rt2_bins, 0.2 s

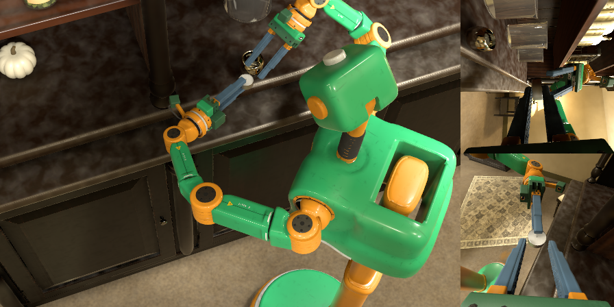R 347 -203 248, 34 71 -62, 91 -41 2, 38. L 368 -156 219, -31 -95 -7, 4 -8 100, 16. Camera -11 789 1744, 19 -44 -88, -91 -42 2

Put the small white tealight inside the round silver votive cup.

0 126 128 130 112 114 129 144 128 128 128 152 198 137 219
